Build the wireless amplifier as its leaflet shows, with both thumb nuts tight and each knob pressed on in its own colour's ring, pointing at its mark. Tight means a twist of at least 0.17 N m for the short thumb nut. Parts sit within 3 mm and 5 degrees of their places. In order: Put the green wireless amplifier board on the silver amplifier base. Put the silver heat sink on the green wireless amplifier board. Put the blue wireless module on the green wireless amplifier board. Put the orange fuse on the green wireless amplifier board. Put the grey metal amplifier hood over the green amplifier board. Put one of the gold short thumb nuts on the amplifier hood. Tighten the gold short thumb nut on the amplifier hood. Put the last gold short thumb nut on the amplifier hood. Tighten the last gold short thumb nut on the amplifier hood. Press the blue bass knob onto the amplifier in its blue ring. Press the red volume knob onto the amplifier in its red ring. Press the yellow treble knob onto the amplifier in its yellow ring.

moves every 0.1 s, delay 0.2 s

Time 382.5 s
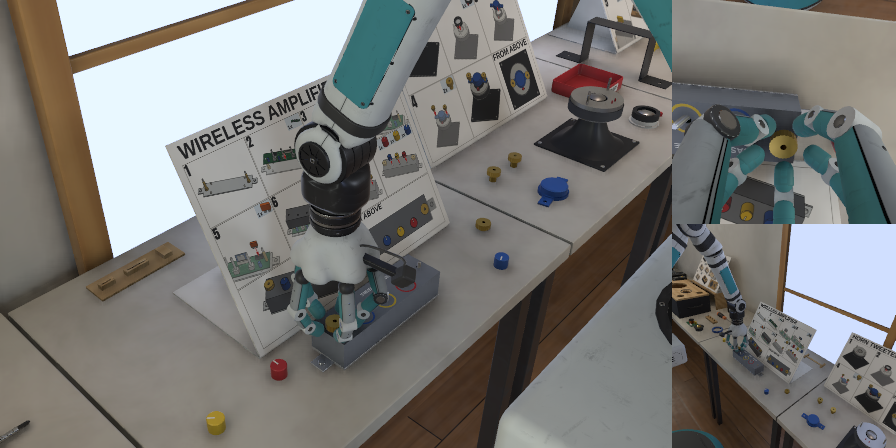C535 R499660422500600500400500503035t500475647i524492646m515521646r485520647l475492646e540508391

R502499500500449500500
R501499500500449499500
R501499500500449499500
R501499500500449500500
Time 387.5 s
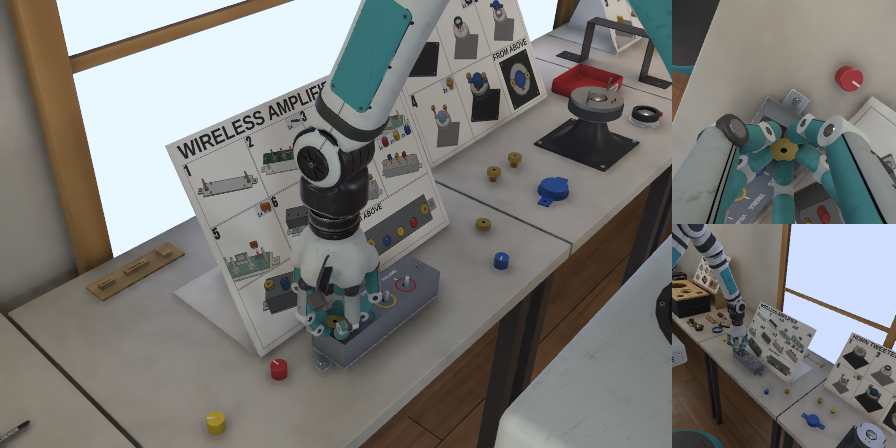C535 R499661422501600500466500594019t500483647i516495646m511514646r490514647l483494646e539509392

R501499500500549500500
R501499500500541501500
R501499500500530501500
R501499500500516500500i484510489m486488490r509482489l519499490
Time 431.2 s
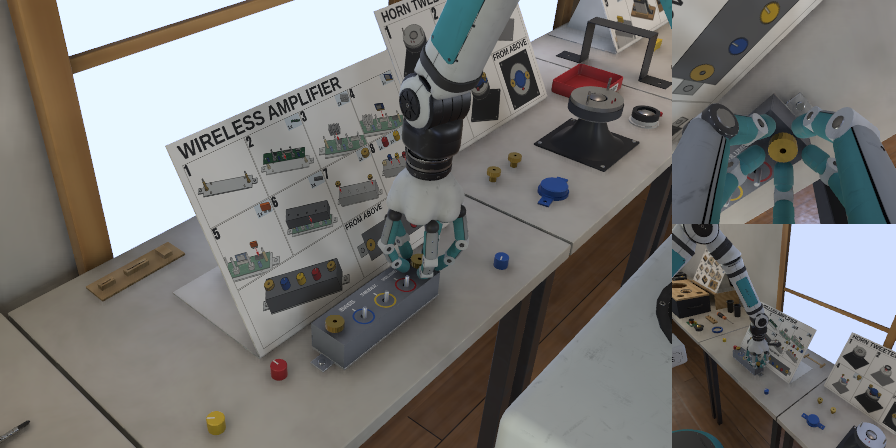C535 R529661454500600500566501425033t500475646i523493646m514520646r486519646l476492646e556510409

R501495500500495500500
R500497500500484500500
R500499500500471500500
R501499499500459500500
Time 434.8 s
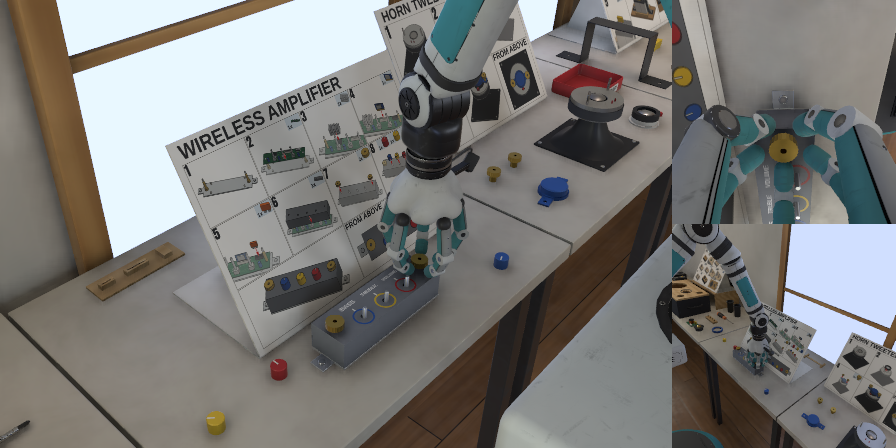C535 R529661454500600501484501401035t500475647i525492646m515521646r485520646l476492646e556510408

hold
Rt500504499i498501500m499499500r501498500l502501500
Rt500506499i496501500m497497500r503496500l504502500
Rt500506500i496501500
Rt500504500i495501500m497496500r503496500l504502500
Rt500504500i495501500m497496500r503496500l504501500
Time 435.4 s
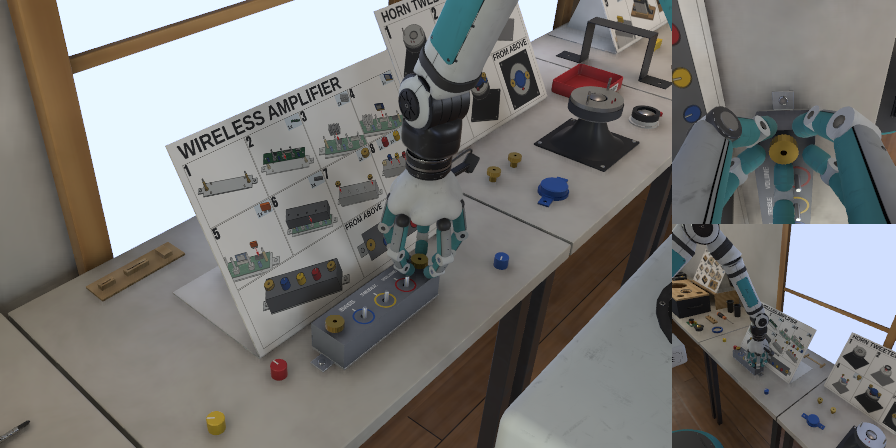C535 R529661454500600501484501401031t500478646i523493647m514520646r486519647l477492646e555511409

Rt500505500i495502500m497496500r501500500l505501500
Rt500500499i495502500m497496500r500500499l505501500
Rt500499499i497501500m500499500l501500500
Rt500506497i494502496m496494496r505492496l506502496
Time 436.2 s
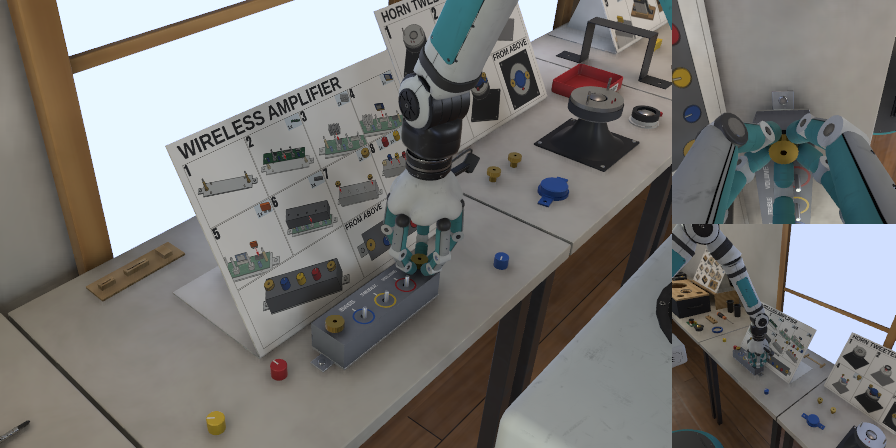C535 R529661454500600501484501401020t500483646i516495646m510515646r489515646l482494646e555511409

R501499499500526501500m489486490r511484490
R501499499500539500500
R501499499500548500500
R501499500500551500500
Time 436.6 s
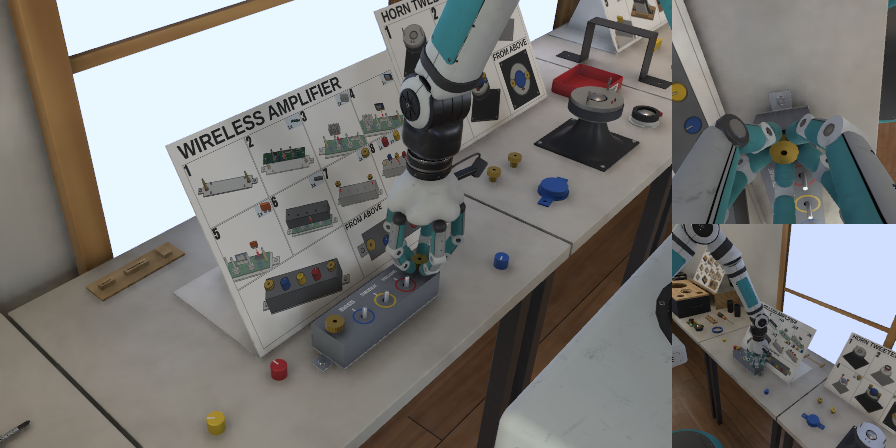C535 R529661454499600501464501407019t500483646i516495646m511514646r490515646l483495646e556510409

R501499500500551500500l517504490
R501499500500551501500
R501499500500551501500
R501499500500551500500
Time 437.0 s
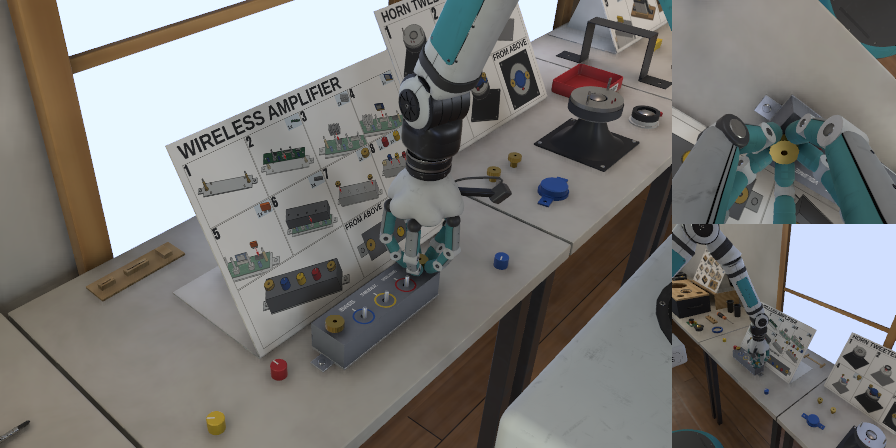C535 R529661454500600501410501457019t500483646i516494646m511514646r490515647l483496646e555511409

R500499500500551500500i484507490m487488490r511483489l517502491
R501499500500551501500
R501499500500551501500
R501499500500552500500
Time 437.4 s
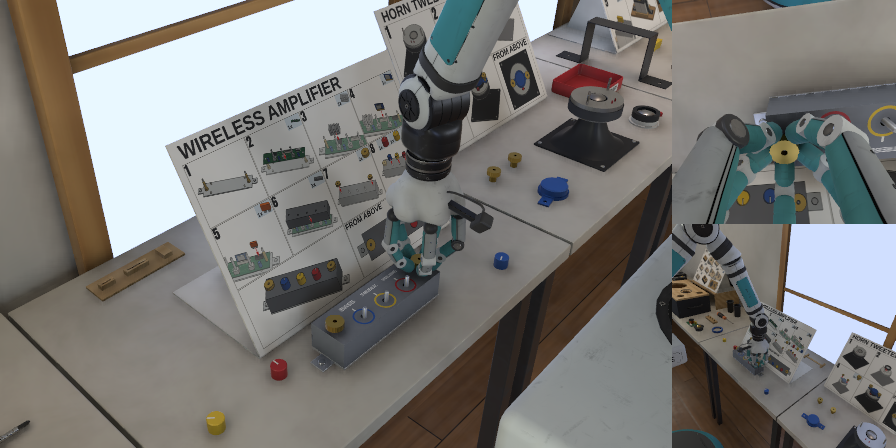C535 R529661454501600501403500524019t500483646i516494646m511514646r490515646l483495646e555511409

R501499500500552500500t500514492i483505490m488486490l515505491
R502499501500551501500
R502499501500551501500
R502499500500551500500i484504491
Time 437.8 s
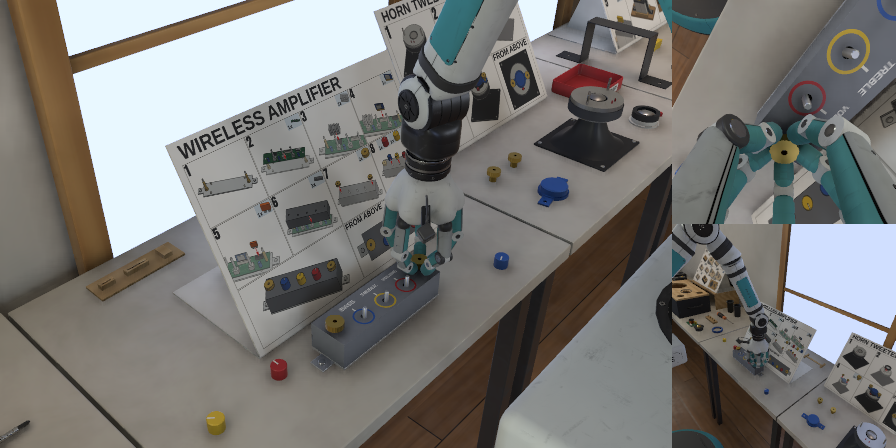C535 R529661454501600500458500591019t500483646i517496646m510515646r489515646l484494646e555511409

R502499500500551500500
R502499500500551500500i483505490
R502499500500551500500
R502499500500551500500
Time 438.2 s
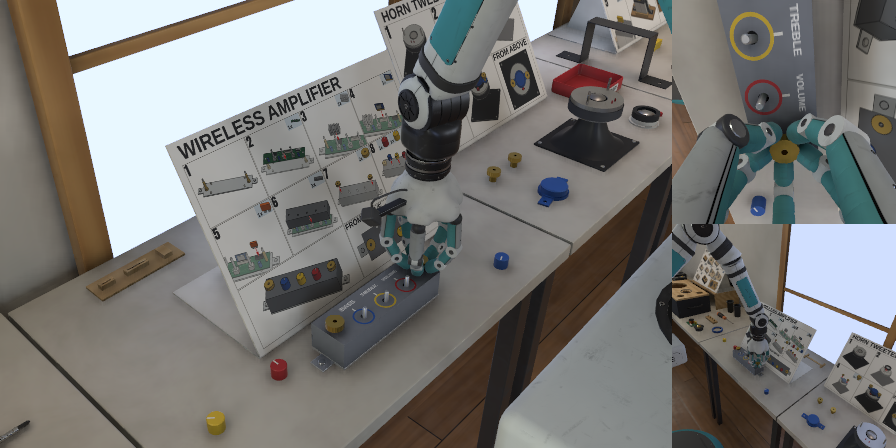C535 R529661454500600500525500597019t500483646i517495646m511514646r489514646l484494646e555511409

R502499500500552501500
R502499500500552501500
R502498500500551500500
R502499500500551500500
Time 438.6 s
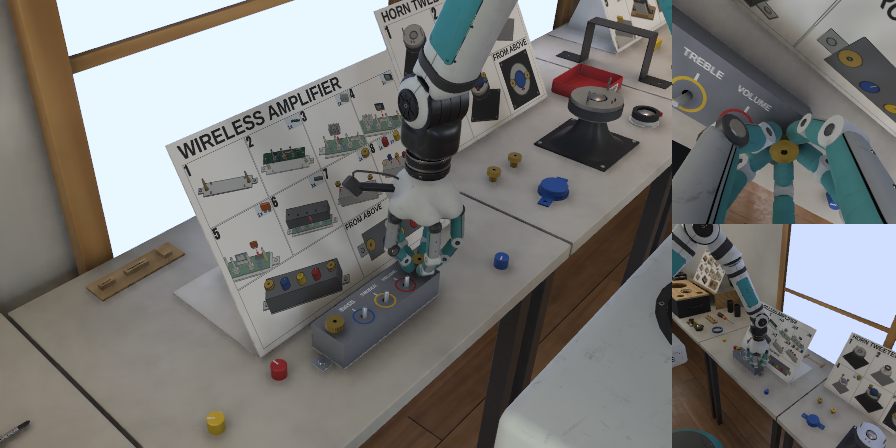C535 R529661454500600500591500541019t500483647i517495646m511514646r489514646l484494646e555511409

R502499500500551500500t501515491i483505490m489487490r513485488
R502498499500549500500
R502499499500541500500
R502499500500530500500i484504491m489487491l514506492
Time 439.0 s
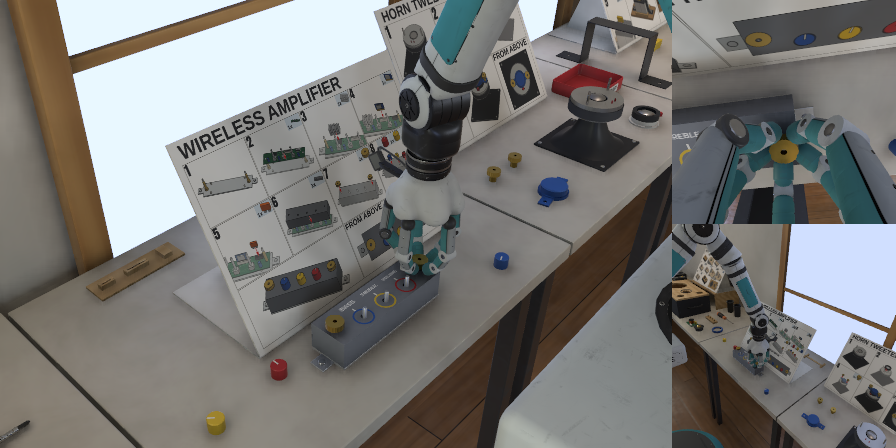C535 R529661454499600500597501474019t500483647i516495646m510514646r489514646l484494646e555511409

R502498500500516500500
R501498499500505500500
hold
Rt501516491r511483488
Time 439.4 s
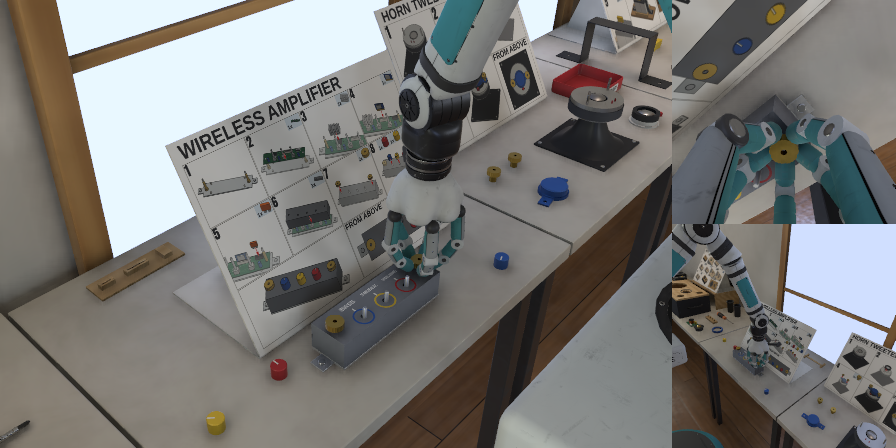C535 R529661454499600501568501426019t500483646i516494646m511514646r490515646l483494646e555511409

Rt501512494i488504493m491490493r508487492l511503494
Rt500504498i496501498m497497498r503495498l504501498
Rt500499500i501500500m500501500r500501500l499500500
hold
Rm500501500l499500500
Rt500500499i500500499m500501499r500501499
Rt500498499i502499499m502502499r499503499l497500499
Rt500494500i506498500m503505500r496506500l495499500
R501499500t500493499i506498500r496504500
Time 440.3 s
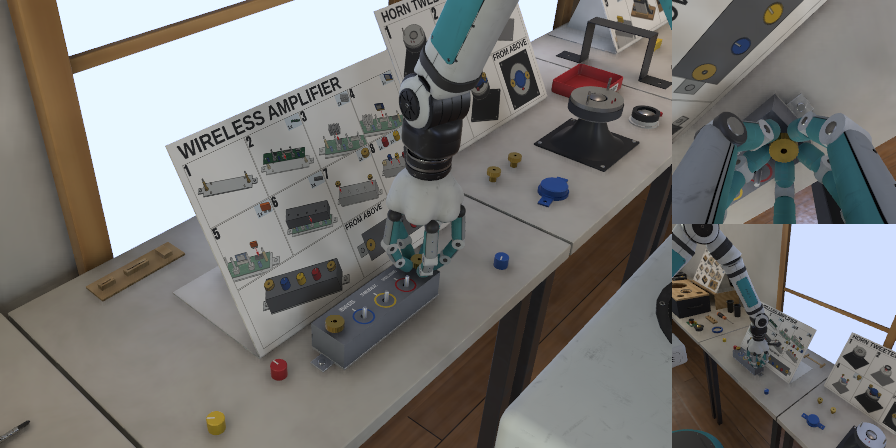C535 R529661454499600501567501426023t500480647i518494647m512516647r489517647l481494647e555510409

Rt500496500
Ri502500500r499500500l498499500
R501497500
R501495500500498500500
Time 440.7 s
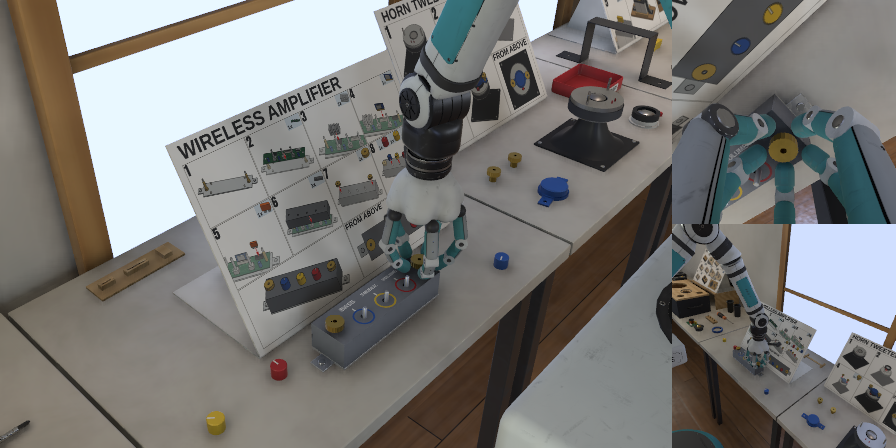C535 R529661454499600500567501426035t500474646i524492646m515520647r485521646l477493647e556510409

R501496499500489500500
R501498499500478500500
R501499500500465500500
R501500500500455500500
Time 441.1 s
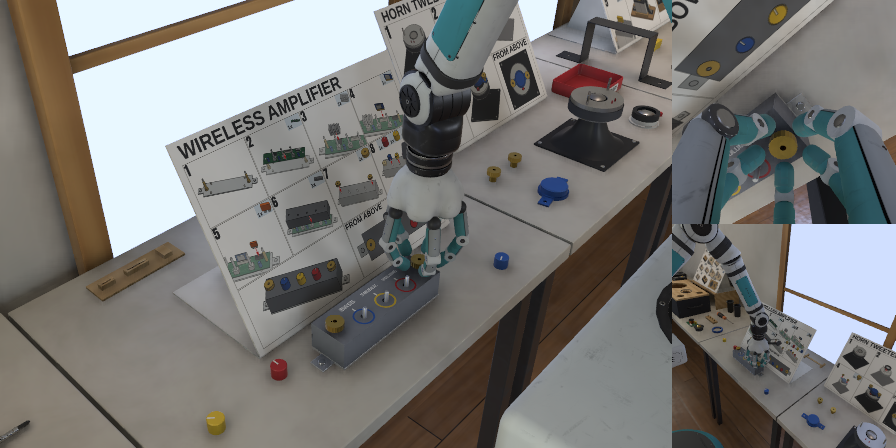C535 R529660454500600500570501429035t500474646i524492646m515520647r485521646l476492647e556510408

R501500500500451500500
R501499500500450500500
R501499499500450500500
R500499499500450500500
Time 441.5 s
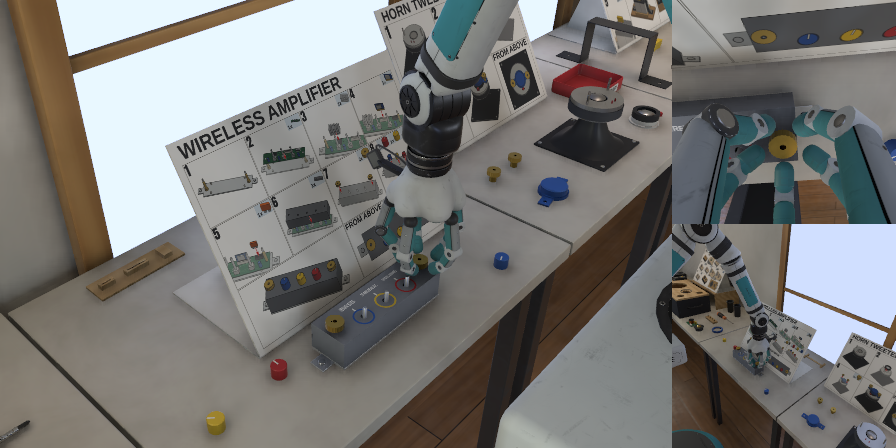C535 R529660454500600500598500479035t500474646i524492646m515520647r485521646l476492647e556510408

R500499500500450500500
R501499500500450500500
R501499499500450500500
R501499499500450500500
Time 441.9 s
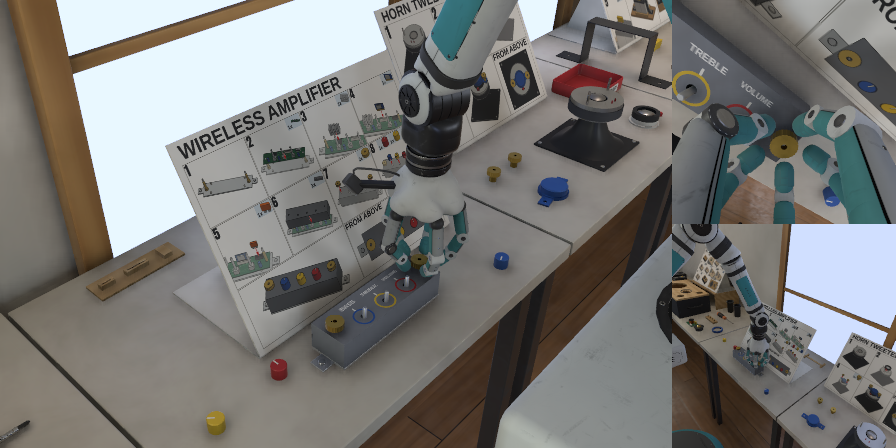C535 R529660454500600500579500561035t500474646i524492646m515520647r485521646l476492647e556510408

R501499500500450500500
R501499500500450500500
R501499500500449500500
R501500500500449500500
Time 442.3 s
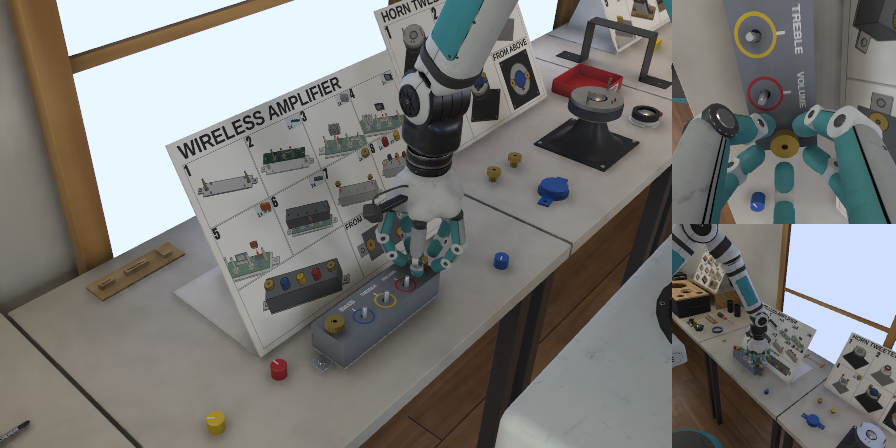C535 R529660454500600500514500599035t500474646i524492646m515520647r485521646l476492647e556510408

R501500500500450500500
R501499499500450500500
R501499499500450500500
R501499500500450500500
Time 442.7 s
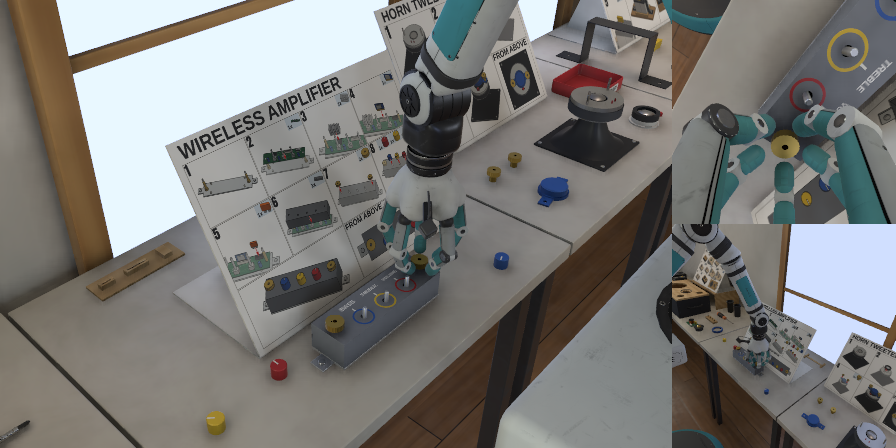C535 R529660454500600500440500580035t500474646i524492646m515520647r485521646l476492647e556510408

R501499500501450500500
R500499500501450500500
R500499499500450499500
R501500499500450499500
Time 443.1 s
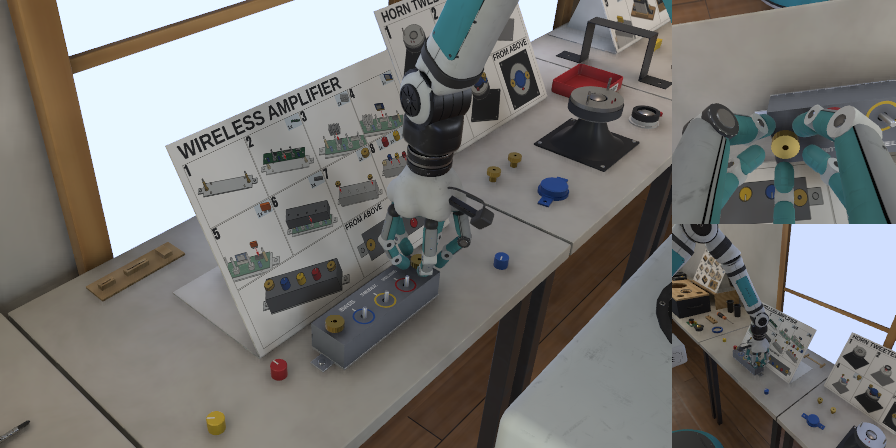C535 R529660454500600501401500516035t500474646i524492646m515520647r485521646l476492647e556510408

R501499500500450500500
R501499500500450500500
R501499500500450500500
R501499499500451500500
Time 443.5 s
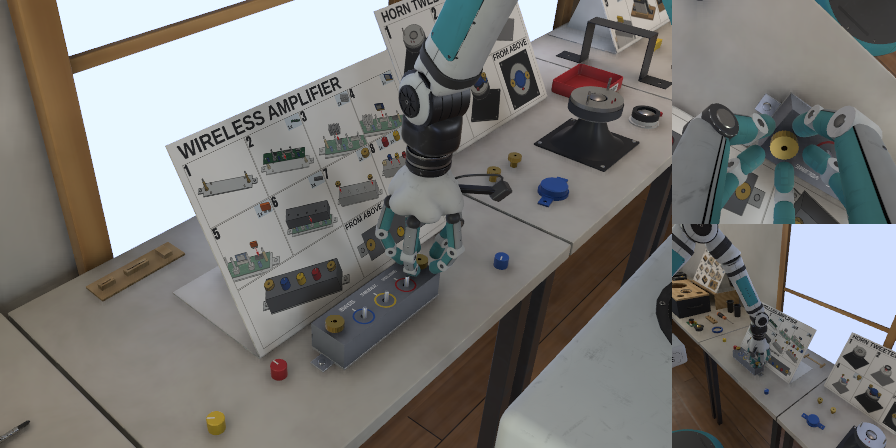C535 R529660454500600501418501442035t500474646i524492646m515520647r485521646l476492647e556510408

R501499499500460500500
R501500500500472500500
R501501500500485500500
R501501500
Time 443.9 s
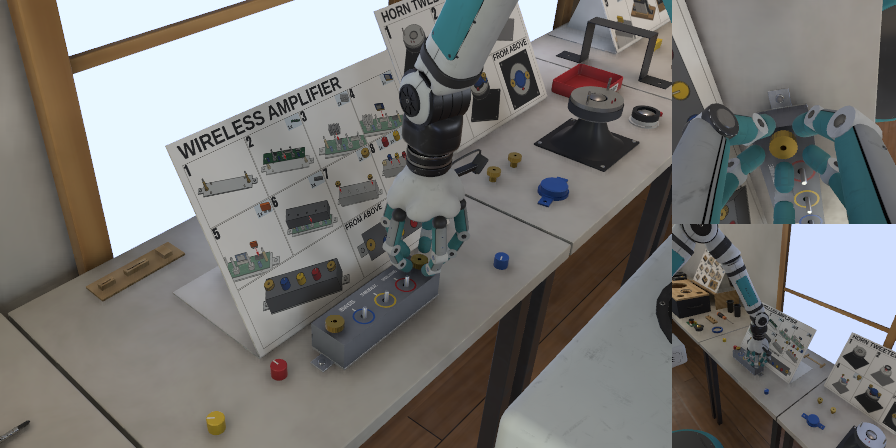C535 R529660454500600501470500405035t500474646i524492646m515520647r485521646l476492647e556510408

R501502499
R501502499
hold
hold
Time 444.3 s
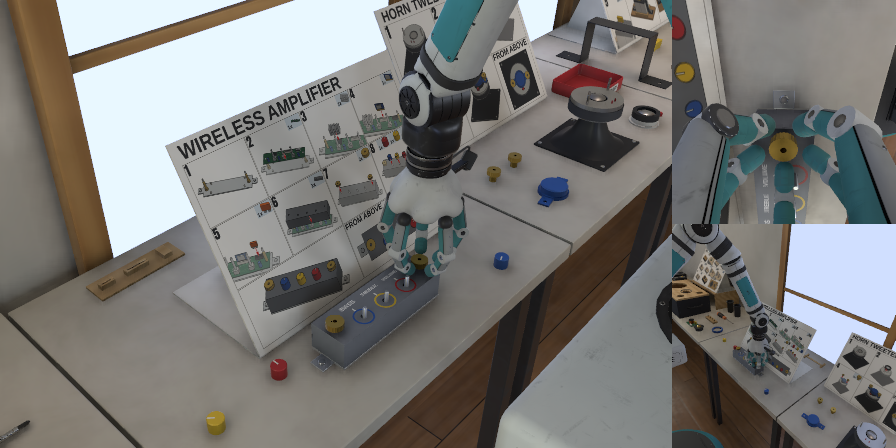C535 R529660454500600500489500401035t500474646i524492646m515520647r485521646l476492647e556510408

Rt500501500i499500500m499498500r500499500l502500500
Rt500505500i496501500m497496500r502496500l505501500
Rm497496500
Rt500505500i496501500m497496500r503497500l505502500
Rt500505500i496501500m497496500r503497500l505502500
Rt500504500i496502500m497496500r503497500l505502500
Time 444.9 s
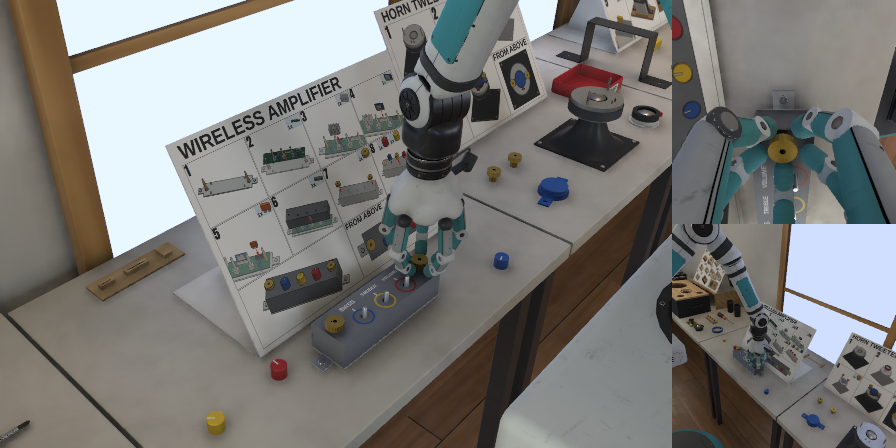C535 R529661454500600500488500401028t500478646i522493646m513518647r486518646l479493647e556510409

Rt500505500i496502500m497495499r503496500l500500499
Rt500499500i495502500m499499499r499500500
Rt500501500i499500500m498498499r501499500l502501499
Rt500507497i494502497m494492496r505493496l511504496
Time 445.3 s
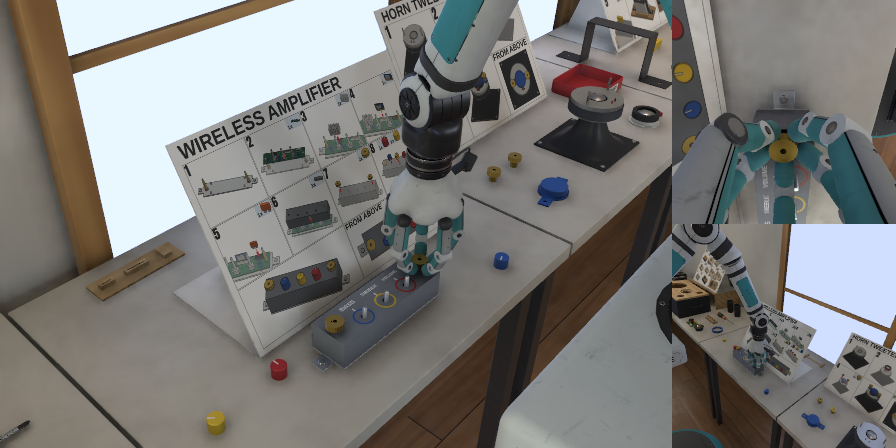C535 R529661454500600500488500401022t500482647i518494647m511515648r489516647l481494648e556510409

Rt500512494i488504492m491487492r509487492l517506492
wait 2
R501499500500512500500m491487491
R501499500500525500500i488504493r508488492
R501499500500536500500r508487492
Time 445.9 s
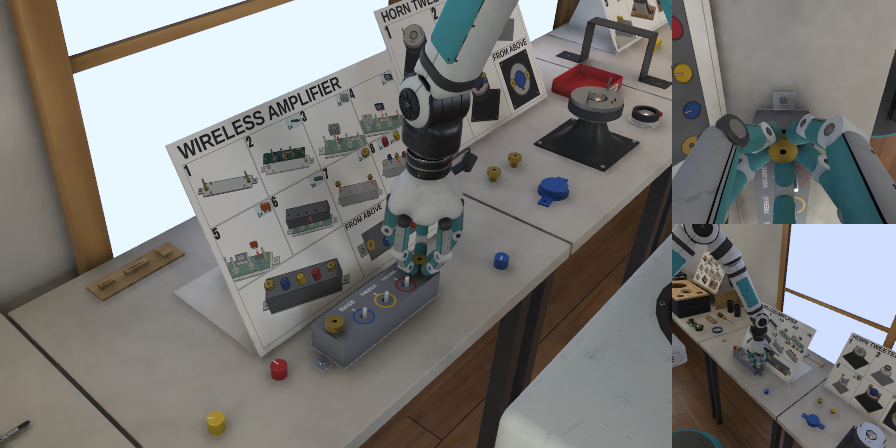C535 R529661454500600500488500401019t500483647i516495646m510514647r489515647l483494647e556510409

R500499500500546500500t500511494m490486490l516505491
R500499500501550500500t500512493i486506491m489485489r509485490l518506490
R501499500501551500500t500513492i484506490m488484488r510484489l519506489
R501499500500551501500m487484488
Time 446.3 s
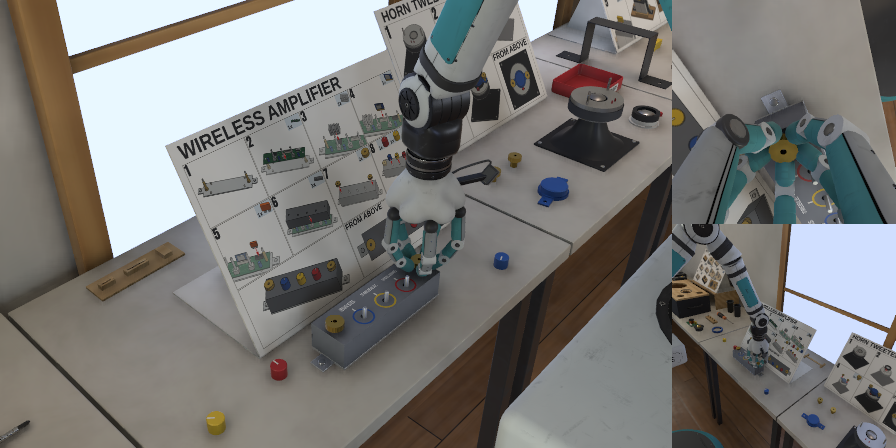C535 R529661454500600500439500421019t500483647i516494646m510514647r490515646l483494647e555511409

R501499500500551501500t500513493
R501499500500551500500i484507490r509483489
R501499500500551500500
R501499500500551500500
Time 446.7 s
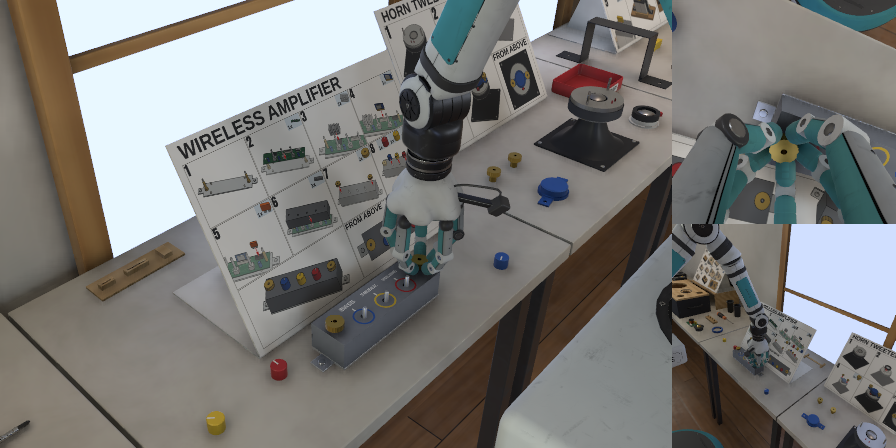C535 R529661454500600501401500487019t500483646i516494646m510514647r491515646l483494647e555510409

R501499500500551501500
R501499500500551501500
R502499500500551500500
R502499500500551500500
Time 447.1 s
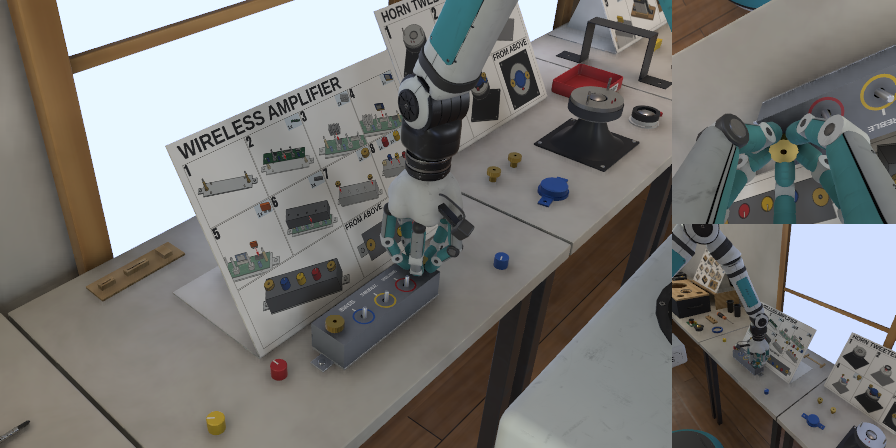C535 R529661454500600500421500561019t500483646i516495646m510514647r490515646l483494647e555510409

R502499500500551500500r509483490l517507490
R502499500500551500500
R502499500500551501500
R502499500500551501500
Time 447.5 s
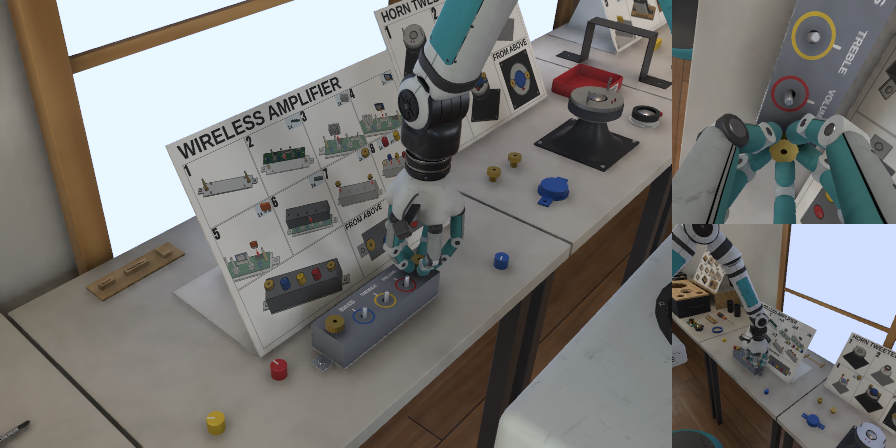C535 R529661454500600500477500597019t500483646i516495646m510514647r490515646l483494647e555510409

R502499500500551500500
R502499500500551500500
R502499500500551500500
R502499499500551501500
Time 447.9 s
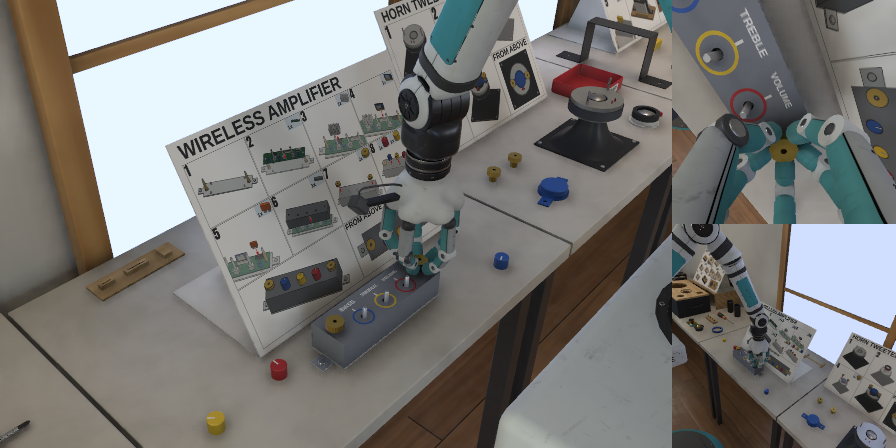C535 R529661454500600500561500579019t500483646i516495646m510514647r490515646l483494647e555511409

R502499499500551501500
R502499499500550500500
R502499499500541500500i484507490r507483489
R502499499500531500500
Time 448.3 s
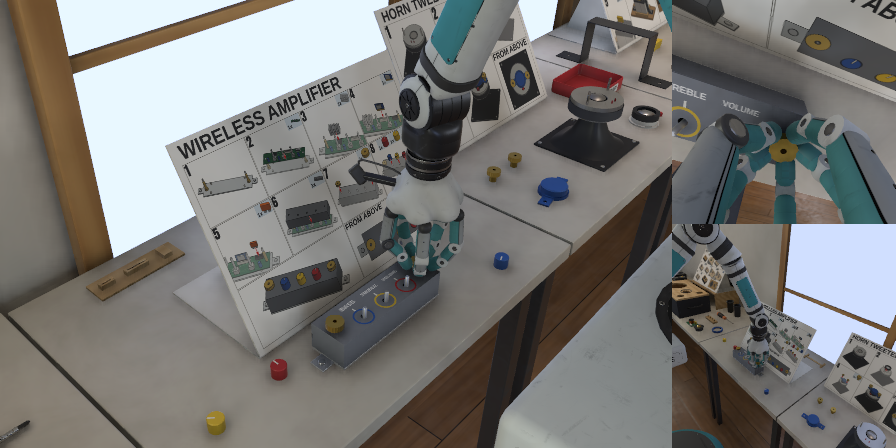C535 R529661454499600500597501523019t500483647i516495646m511513647r491515646l483494647e556510409

R502499499500518500500r505482490l518503490
Ri485510490m484487489r504481490l519502490
R501499499i486511491m484489489l520500490
hold
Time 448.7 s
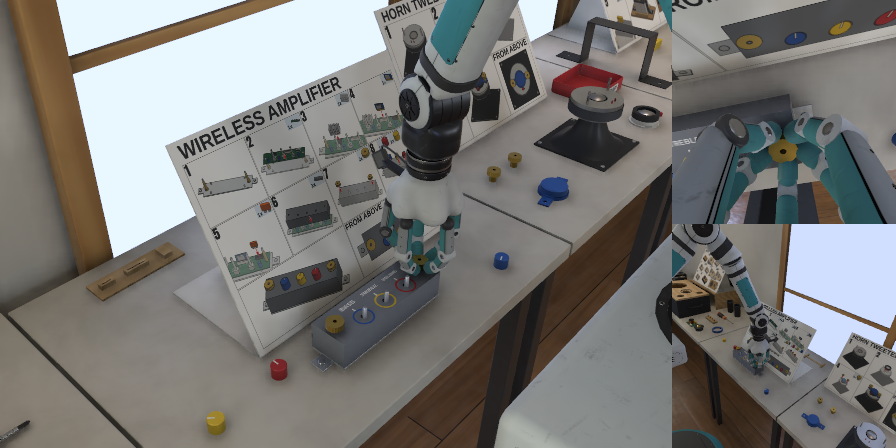C535 R529661454499600501594501466018t500483647i515493646m512511647r493516646l482497647e555510409

Rt500516490i484512488m482487487r504478487l523500487
R501499499500501500500t500524484i474515479m476478477r511470478l533503477
R501499499500503500500t500526482i471516475m474476473r513467474l536504473
R501499499500506500500
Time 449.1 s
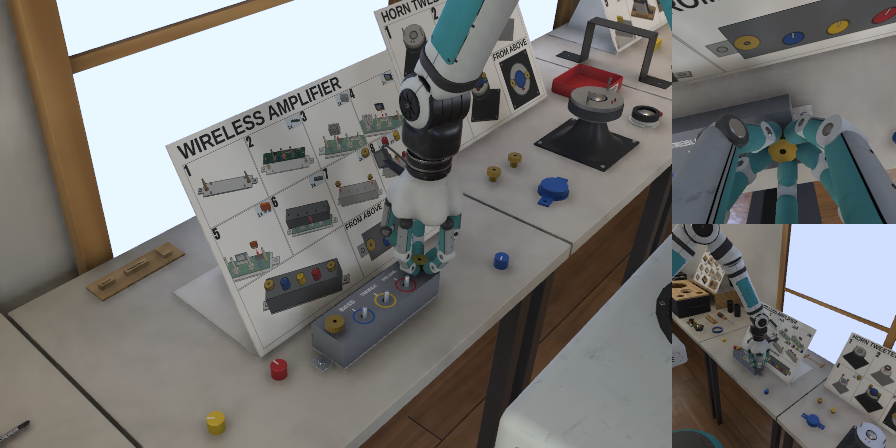C535 R529661454500600500594501466018t500483647i515493646m512511646r492516646l482496647e555511409

R501498499500508500500r512467474l537503473
R501498499500510500500i472515476m474477474
R501498499500512500500
R501498499500512500500m473477474r511466474l537503473
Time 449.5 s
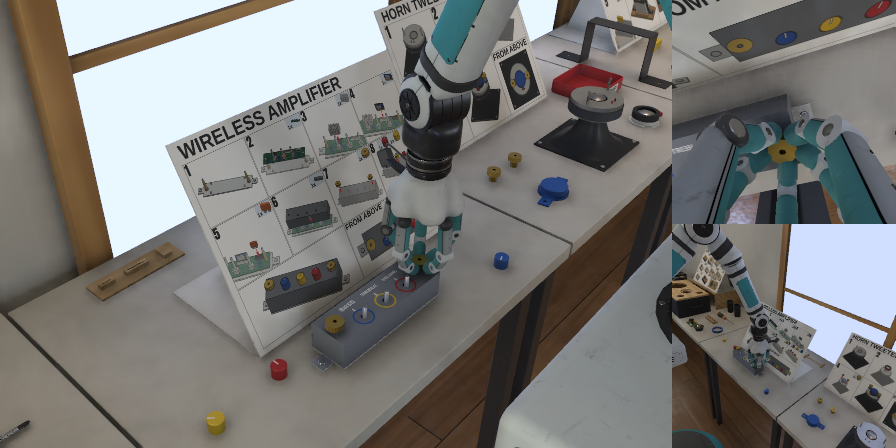C535 R529661454499600500591501459017t500483646i514494645m511511646r493516646l482496647e556511409

R501498499500511500500
R501498499500507500500
Ri473516477m473478474r510466474l537502473
hold
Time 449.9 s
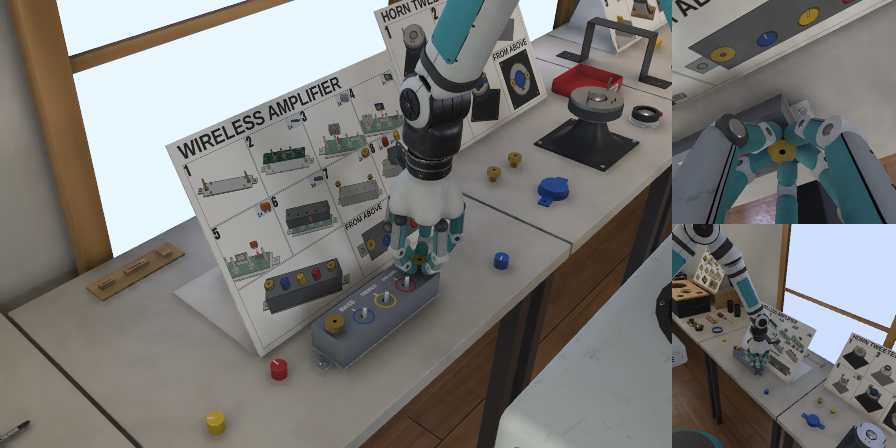C535 R529661454499600500583501444017t500483646i514494645m511511646r492516646l482496647e556511409

Rt501526482r510465473l538501472
Rt501522487i476511483m479480480r511471479l532504479
Rt500509496i491505495m491493494r504488494l513501494
Rt500499500i500499500m501500500r501500500l500501500
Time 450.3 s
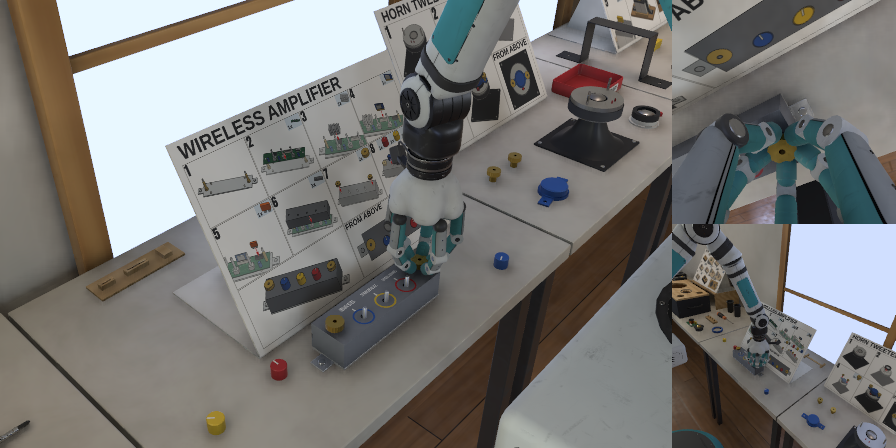C535 R529661454499600500582501443017t500483646i515495645m510511646r492515646l483495647e556511409

Rr500501500l499500500
Rt500500499i500501499m500501499r499500499
Rt500500499i500501499m499501499r499500499l500499499
Rt500498499i502501499m500502499r498501499l498498499
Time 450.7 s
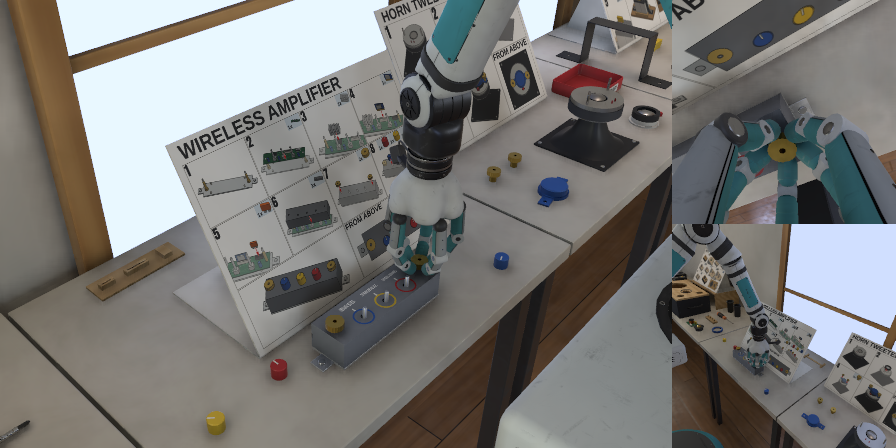C535 R529661454499600500582501443021t500481647i516493646m513512647r492517647l481495648e556510409

Rt500494499i506499499m503507500r495504500l495497499
Ri508499500m503509500r494504500
Rt500496500i506499501m502506501r495502501
hold
hold
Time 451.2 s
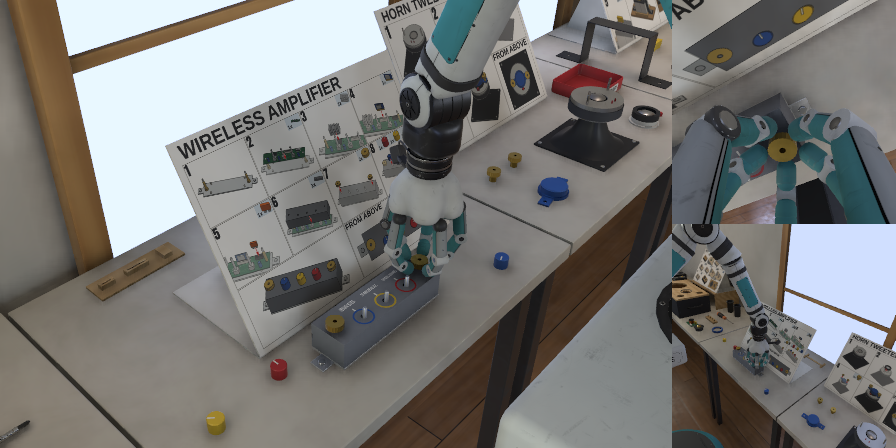C535 R529661454499600500582500442031t500475646i521492645m515518646r488520646l477493646e556510409

R501498499
Rl501500500
hold
R500499500
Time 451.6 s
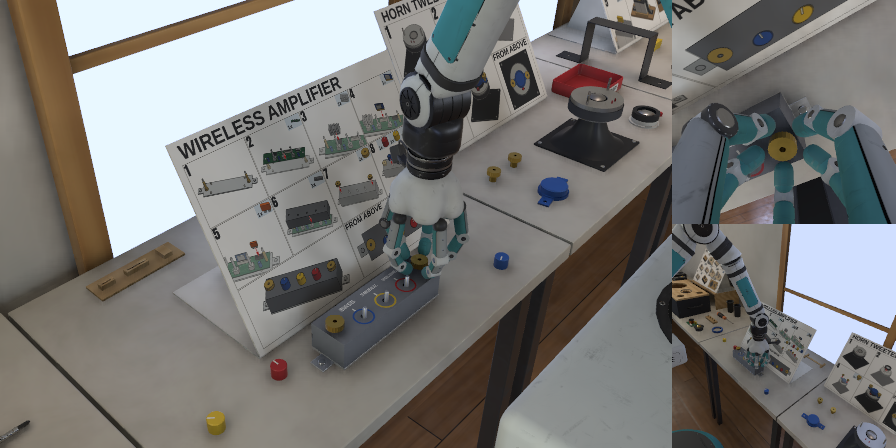C535 R529660454499600500582501442035t500474646i524492646m515521647r485521647l475492646e556510409

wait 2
Rt500501500i499500500m498498500r501499500l501500500
Rt500504500i496501500m496496499r503496500l504501500
Rm496496499
Rt500504500i496501500m497496500r503496500l504501500
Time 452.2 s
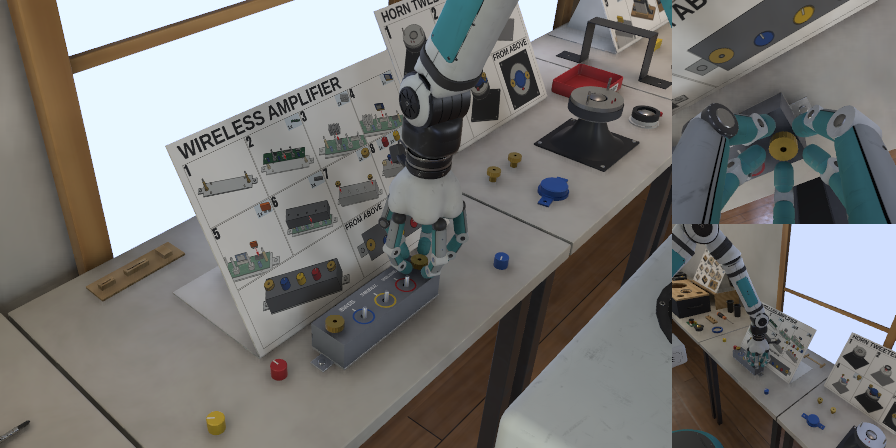C535 R529660454499600500582500442034t500475646i524492646m515520647r485520647l476493646e556510408

Rt500504500i496502500m498496500r503496500l505501500
Rt500504500i496502500m498496500r503496500l505501500
Rt500504500i496502500m497496500r503496500l505502500
Rt500499500i496501500m500500499r500500499l500500499
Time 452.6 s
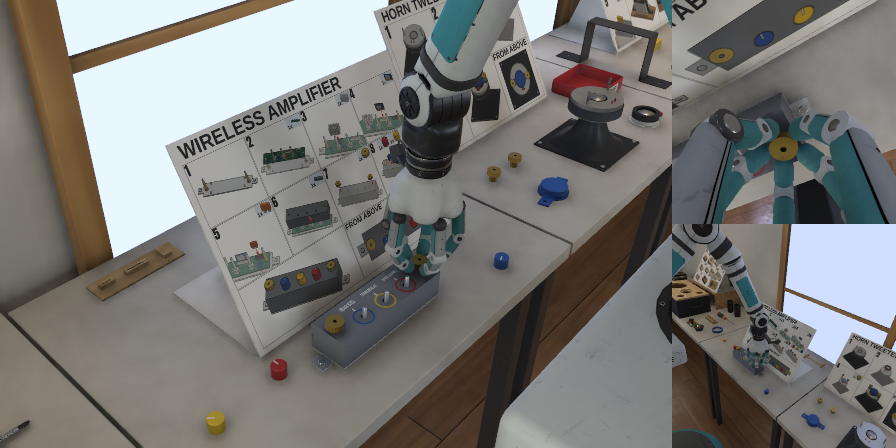C535 R529660454499600500582500442024t500479646i520493646m511516647r488516647l481494647e556510408

Rt500505498i494502497m495494496r505493496l508503496
Rt500515492i481506488m487482487r513482487l521507487
Rt500523486i471509478m481474478r519473477l531510478
Rt500517490i477507484m484479484r516478483l526508483
Rt500517490m484480484r516479483
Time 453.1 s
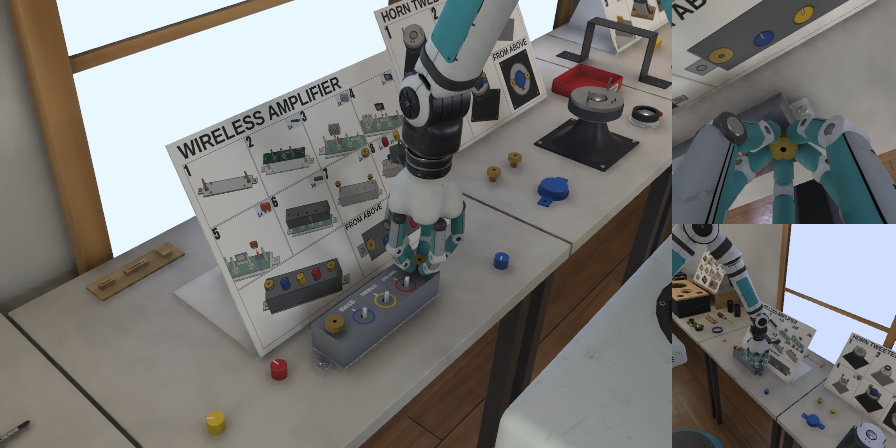C535 R529661454500600500582500442018t500482646i516495646m510513646r489514646l483495646e556510408

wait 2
R501498500500502500500
R501498500500505500500
R501499500501507500500
R501499499501508500500i478508485m483481484r516479483l526506483
R501498500500509500500t500518488i477509483m482481482r517477481l528506481
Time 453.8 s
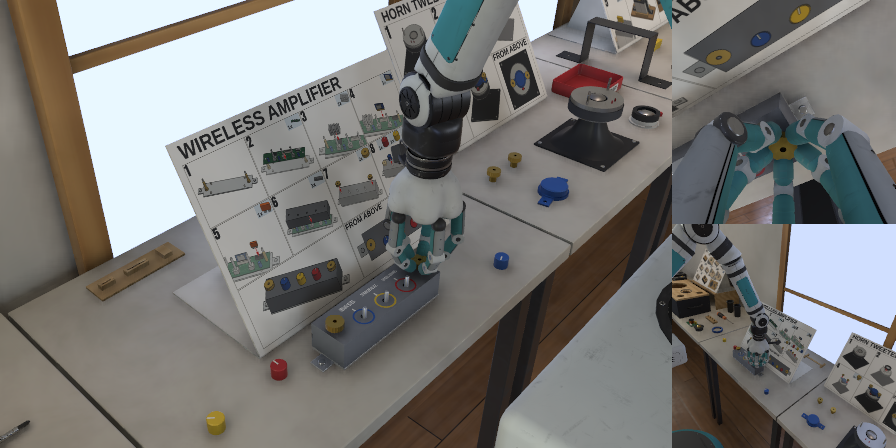C535 R529661454500600500580500439018t500482646i516494646m511513646r490514646l483495646e556510409

R501498500500509500500t500520487i474511480m479479479r518475478l531506478
R501499500500508500500t500523485i471512477m477476476r519472475l534506475
R501498500500507500500t500523484i470513475m476475474r519470473l535505473
R501498500i470514475r517470474l535504474
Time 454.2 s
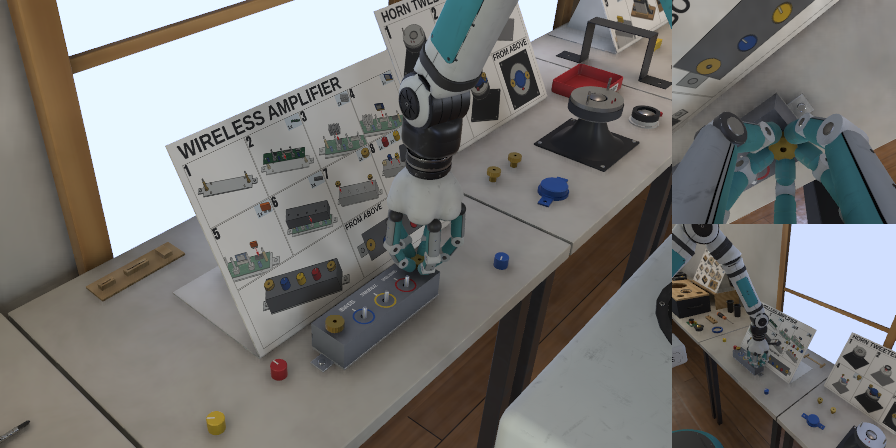C535 R529661454500600500571500430018t500483646i515493646m512512646r492515646l483497646e556510408

Ri470515475m476475474
hold
Ri471516475l535502474
Rt500518489i477513482m482480482r513476482l528502482
Rt500506497i491505495m493493495r505491495l510501495
Rt500499500i500499500m500500501r500501500l500501500
